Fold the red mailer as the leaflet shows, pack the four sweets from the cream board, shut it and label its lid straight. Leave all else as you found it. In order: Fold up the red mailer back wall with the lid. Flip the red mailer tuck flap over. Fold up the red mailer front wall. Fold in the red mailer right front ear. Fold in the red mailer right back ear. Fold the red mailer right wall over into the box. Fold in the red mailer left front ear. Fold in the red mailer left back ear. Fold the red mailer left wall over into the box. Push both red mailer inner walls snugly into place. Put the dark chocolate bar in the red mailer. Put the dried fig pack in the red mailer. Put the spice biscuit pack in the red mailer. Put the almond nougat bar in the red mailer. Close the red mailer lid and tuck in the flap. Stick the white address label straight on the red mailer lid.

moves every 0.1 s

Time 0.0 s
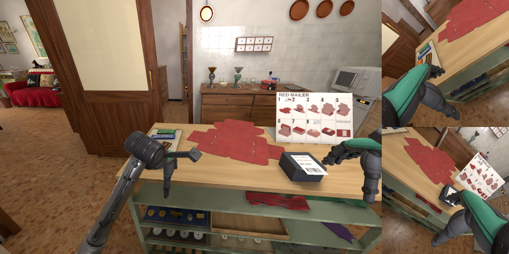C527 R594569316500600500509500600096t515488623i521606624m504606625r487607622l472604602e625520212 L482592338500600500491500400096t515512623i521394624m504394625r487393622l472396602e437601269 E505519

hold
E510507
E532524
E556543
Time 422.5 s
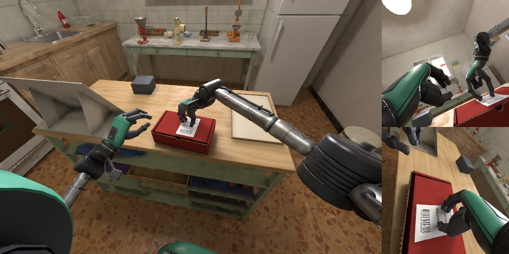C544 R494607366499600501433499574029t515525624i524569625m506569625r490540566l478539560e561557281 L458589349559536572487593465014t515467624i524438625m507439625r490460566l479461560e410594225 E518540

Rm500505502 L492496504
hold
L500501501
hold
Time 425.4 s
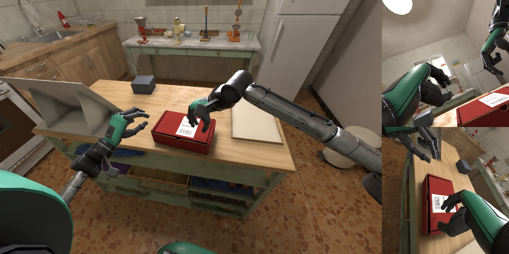C544 R508590343500600501433499574029t515525624i524569625m506569625r490540566l478539560e586558272 L456588350559536572487593465014t515467624i524438625m507439625r490460566l479461560e409593226 E518540

R545477480e539489478
R545477480
R540480482
R531484486
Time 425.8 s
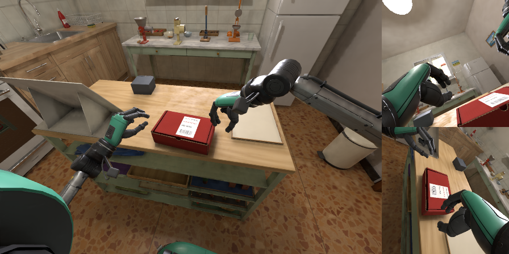C544 R525582335500600501433499574029t515525624i524569625m506569625r490540566l478539560e601554263 L456588350559536572487593465014t515467624i524438625m507439625r490460566l479461560e409593226 E518540

R519490492
R508495497
hold
hold
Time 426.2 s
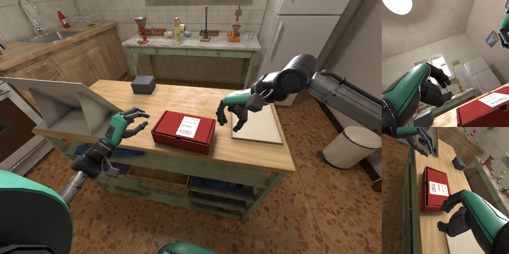C544 R528580333500600500433500574029t515525624i524569625m506569625r490540566l478539560e605553260 L456588350559536572487593465014t515467624i524438625m507439625r490460566l479461560e409593226 E518540

hold
R489506505500497500500
R477512510500494500500
R467517516500491500500
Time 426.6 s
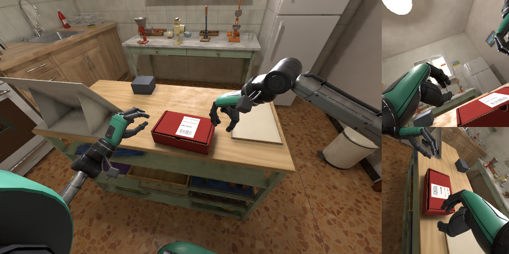C544 R524582335500600500430500571029t515525624i524569625m506569625r490540566l478539560e601554263 L456588350559536572487593465014t515467624i524438625m507439625r490460566l479461560e408593226 E518540

R462519519500489500500
R459520520500489500500
R460520520500489500500
R460519519501489500500e462502520
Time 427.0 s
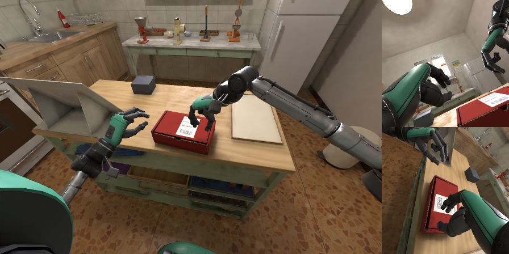C544 R505592345500600499418501557029t515525624i524569625m506569625r490540566l478539560e586557273 L456588350559536572487593465014t515467624i524438625m507439625r490460566l479461560e409593226 E518540

R461520518501490500500e461501518
R466521516501491500500e463503513
R474521513501493500500e469504508
R485520508501496501500
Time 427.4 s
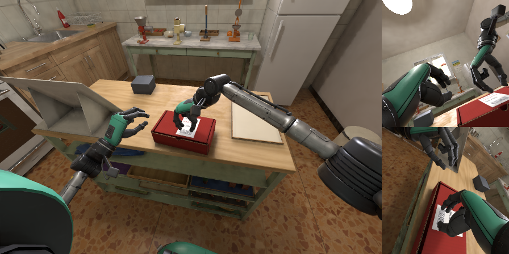C544 R492601351501600499412501547029t515525624i524569625m506569625r490540566l478539560e570557279 L456588349559536572487593465014t515467624i524438625m507439625r490460566l479461560e409593225 E518540

R495518503
R500516500
R501514499
R500509500
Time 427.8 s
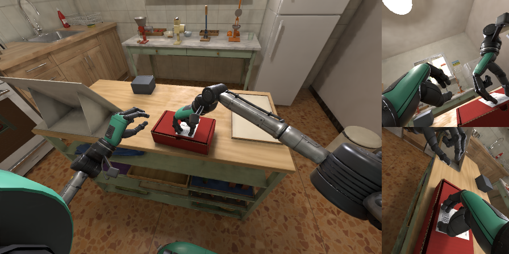C544 R491607351500600499411500546029t515525624i524569625m506569625r490540566l478539560e568560278 L456588349559536572487593465014t515467624i524438625m507439625r490460566l479461560e409593226 E518540

R500503500
Rm500501500
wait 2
R500502500
R500503500
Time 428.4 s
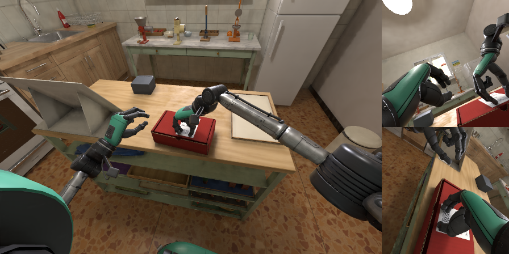C544 R491607351500600500411500546030t515524624i524569625m506569625r490540566l478539560e568561278 L456588350559536572487593465014t515467624i524438625m507439625r490460566l479461560e409593226 E518540

R500504500m501501501
hold
R500505500i499500500m501502501
Rm500502501
hold
Rm500503501
hold
R501505500
Ri501500500
hold
Rm500504502
Ri500501500
